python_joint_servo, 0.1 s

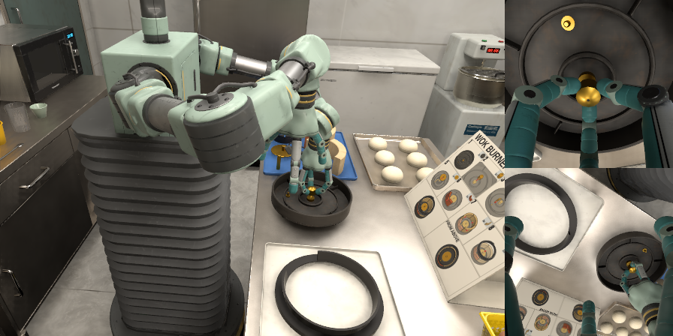R joints 109 54 -91 124 -112 118 122, 389 -243 280, 0 0 -100, 0 100 0, 142, tips 0 -82 147, 71 41 147, -71 41 147. L joints 78 11 -92 91 -135 104 145, 475 -15 64, 0 0 -100, -12 99 -1, 22, tips 0 18 145, 17 -9 146, -17 -9 146. Torso joints 380. Base. Camera 334 -914 688, -5 85 -53, 100 7 3
right.servo_j([1.900, 0.938, -1.580, 2.165, -1.959, 2.058, 2.122])
right.gripper.move(0.142)
right.move_thumb(0.000, -0.082, 0.147)
right.move_index(0.071, 0.041, 0.147)
right.move_middle(-0.071, 0.041, 0.147)
left.servo_j([1.362, 0.190, -1.604, 1.590, -2.349, 1.808, 2.538])
left.gripper.move(0.022)
left.move_thumb(0.000, 0.018, 0.145)
left.move_index(0.017, -0.009, 0.146)
left.move_middle(-0.017, -0.009, 0.146)
torso.move(0.380)
base.move(0.000, 0.000, 0.000)

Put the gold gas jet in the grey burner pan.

right.servo_j([1.900, 0.938, -1.581, 2.165, -1.959, 2.058, 2.121])
left.servo_j([1.344, 0.186, -1.610, 1.576, -2.360, 1.792, 2.539])
left.gripper.move(0.006)
left.move_thumb(0.000, 0.012, 0.142)
left.move_index(0.006, -0.004, 0.141)
left.move_middle(-0.007, -0.004, 0.141)
